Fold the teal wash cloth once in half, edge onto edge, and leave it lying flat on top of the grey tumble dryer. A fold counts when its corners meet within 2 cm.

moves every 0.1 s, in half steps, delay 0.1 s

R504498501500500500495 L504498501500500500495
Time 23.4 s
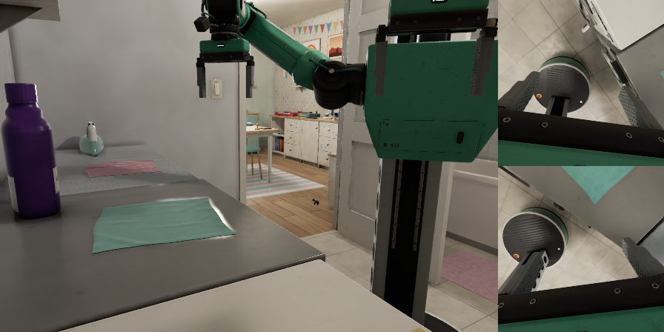C512 R485500460499600500405499530110e495437552 L561498369500600500405500530110e651469370

R499502491500504500500 L498500508497504501500e497492503
R491506476500512500487 L486504519496512505488e496480507
R478514455500520500500 L471508531493520508500e491484508
R472524437500528500492 L462514540490526512492e481496507
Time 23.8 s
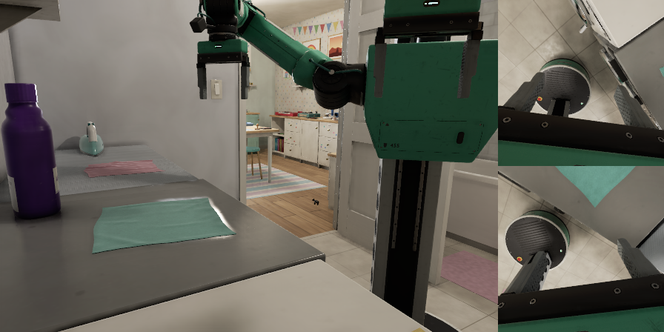C512 R483501456499600500407500536097e494436550 L558499372498600498407499536097e651467371

R467534426500532500500 L455520549488530511500
R467540425500532500491 L455524551488532513492
R465544424499532502500e468492408 L454526553488532513500
R468548423497532501492e473494406 L454528553488532513491
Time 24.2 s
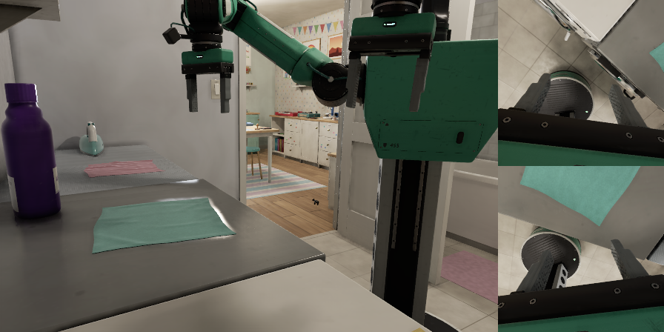C512 R476508442500600501416500554080e486434533 L549503380489599491416495553081e646467372

R467554425497532501500e474500404 L454532553488532513500
R467560426497532501492e476506404 L455534551489530513492
R467564431497532501500e480510404 L458536547489530513500
R471566434499534502491 L460538546488532513492
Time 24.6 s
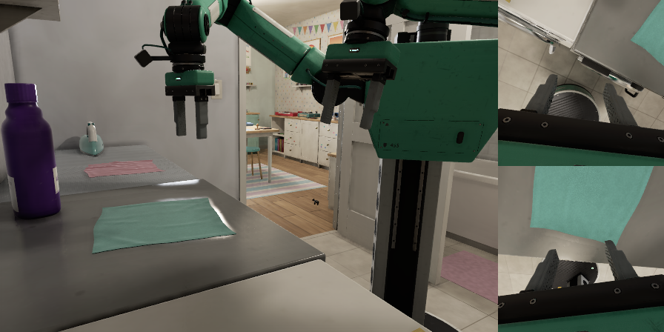C512 R469520426500600501430499572064e481433513 L539510391477596486431494572064e640471374

R474568437499534502500 L463542545488532513500
R474572442498532499492 L465542539488532513491
R478574449498532499500 L468544536488532513500
R480576458497532501497e494528420 L473546531490530512500
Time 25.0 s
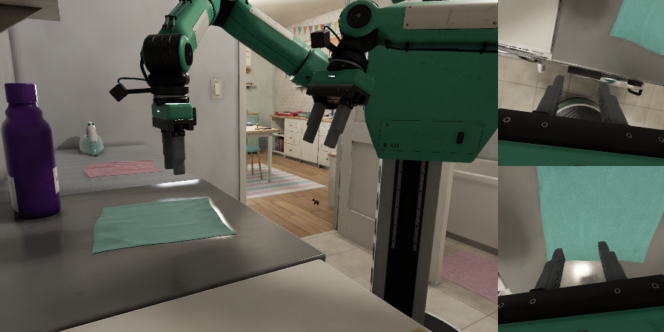C512 R462537410500600501452499588047e478437493 L529521401464592484453497588047e636476375

R486576466497528501500 L479544527491526510500
R489574474497518501500 L487544521493518508500
R495568484497510501500 L491540514496510505500
R498556493 L498534508499504502503
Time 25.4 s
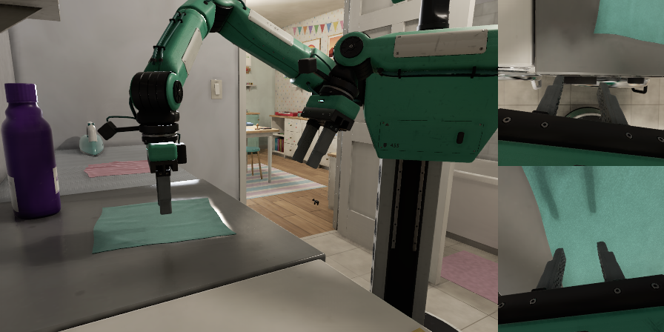C512 R458554403500600501468499595044e476443479 L524531406456588485468500595047e634482375

R501542498 L501520504
R502530501 L503508503500500500494
R502522501
R502516501
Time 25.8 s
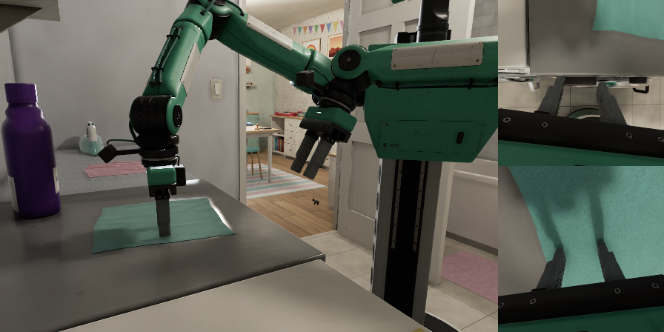C512 R458563403500600500469500595044e475449474 L524535407455588486469500595044e633485375

R503512503
hold
hold
hold
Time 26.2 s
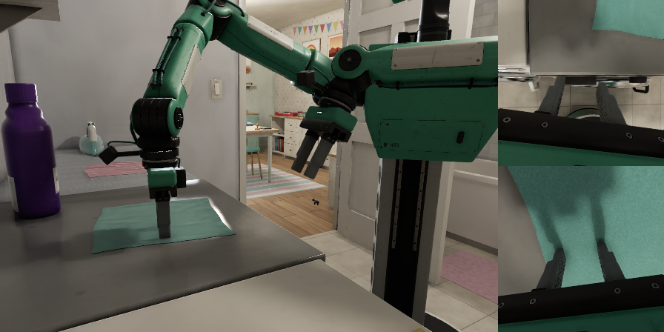C512 R458564402499600500469500595044e474449473 L524535407455588486469500595044e633485375

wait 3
L503496499
hold
hold
R504510499
R514508488
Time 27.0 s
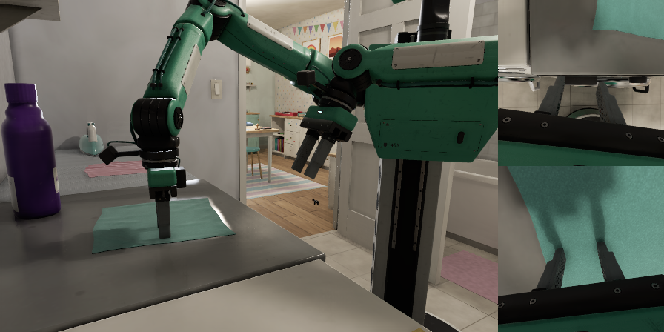C512 R458564402499600500469500595044e474449474 L524535406455588486469500595044e633485375

R527504473
R542502453
R553502437e513516445
R561502433e514520442
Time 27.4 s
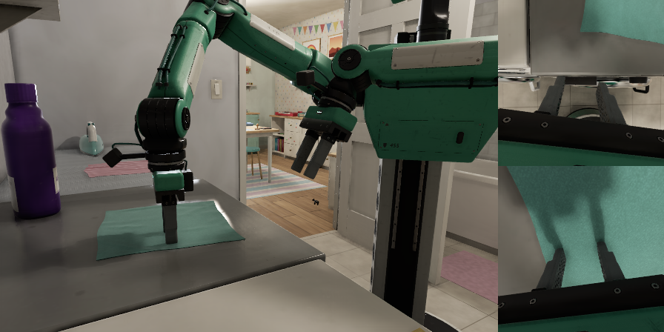C512 R464564395500600500469500595044e476449468 L524535406456588486469500595044e633485375

R561502433e513526445
R562502431e517528440
R559502435e518528445
R549502446e511528457
